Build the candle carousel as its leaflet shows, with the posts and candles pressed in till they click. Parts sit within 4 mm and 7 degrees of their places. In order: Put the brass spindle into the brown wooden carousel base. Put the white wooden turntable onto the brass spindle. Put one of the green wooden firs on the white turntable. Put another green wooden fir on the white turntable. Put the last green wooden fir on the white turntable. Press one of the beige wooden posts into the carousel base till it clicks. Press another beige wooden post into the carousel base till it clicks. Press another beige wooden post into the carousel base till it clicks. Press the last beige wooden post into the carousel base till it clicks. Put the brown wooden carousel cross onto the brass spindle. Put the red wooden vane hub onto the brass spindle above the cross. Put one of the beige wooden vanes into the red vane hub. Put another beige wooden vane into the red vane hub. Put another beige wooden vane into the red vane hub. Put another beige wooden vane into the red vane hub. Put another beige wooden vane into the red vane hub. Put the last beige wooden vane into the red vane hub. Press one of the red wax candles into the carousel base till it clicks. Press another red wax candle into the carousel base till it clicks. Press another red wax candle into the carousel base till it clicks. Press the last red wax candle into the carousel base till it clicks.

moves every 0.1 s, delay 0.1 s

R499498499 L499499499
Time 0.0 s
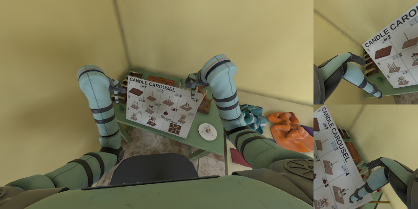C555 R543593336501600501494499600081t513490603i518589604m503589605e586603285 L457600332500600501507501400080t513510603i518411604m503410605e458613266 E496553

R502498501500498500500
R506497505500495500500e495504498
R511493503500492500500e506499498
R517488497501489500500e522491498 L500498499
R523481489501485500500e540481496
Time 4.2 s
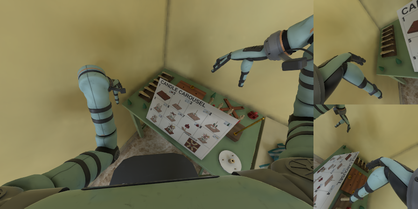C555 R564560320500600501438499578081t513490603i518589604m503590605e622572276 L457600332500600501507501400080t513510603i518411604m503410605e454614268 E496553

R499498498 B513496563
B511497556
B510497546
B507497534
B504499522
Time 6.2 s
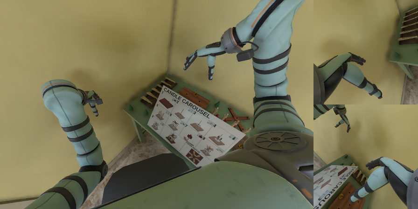C553 R536560333499600501418499557081t513490603i518589604m503590605e601572311 L429601315500600500535501406080t513510603i518411604m503410605e444614251 E479551

E417491
hold
hold
hold
hold
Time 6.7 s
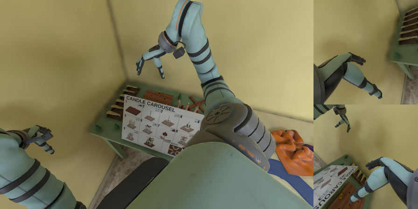C551 R498561337499600501403499525081t513490603i518589604m503590605e567573339 L404602284500600500565501424080t513510603i518411604m503410605e440615229 E459549

hold
hold
hold
hold
hold
Ri501500500m501500500
Ri502500500
Rm502500500
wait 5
R502500499
R506504501498501501500
R511508503497502501500
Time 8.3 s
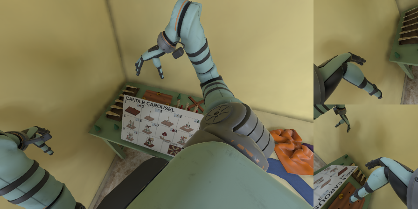C551 R498562337499600501403499525081t513490603i520589604m506589605e567574339 L404602283500600500566501424080t513510603i518411604m503410605e440615229 E459549

R516511504497502502500e519513487
R522515505496503502500e526515482
R529518507495505502500e531517476
R535519507496507502500e536517470
R540519507497508501500e539514465
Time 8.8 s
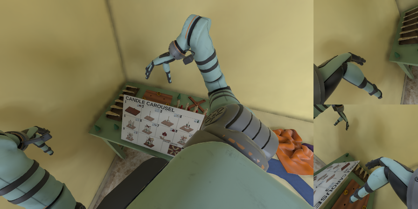C551 R506568340495600494405497530081t513490603i520589604m506589605e579582330 L404602283500600500565500424080t513510603i518411604m503410605e440615229 E459549

R545519505498509500500e541509461
R549516501499508499500e544503456
R551512495500506499500e543496453
R549506489500504499500e540490451
R546500486501504499500e536483452
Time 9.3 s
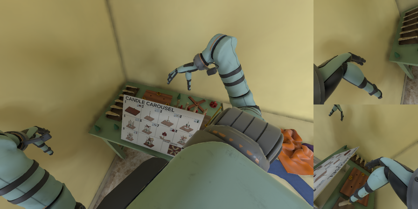C551 R533579343491599490411496545081t513490603i520589604m506589605e601587307 L404601283500600500565500424080t513510603i518411604m503410605e440615229 E459549

R543495486502504498500e533477453
R538493487503503497500e528474457
R532490488504502496500e522472462
R527489489504501495500e517473468
R521489491504501495500e512477474
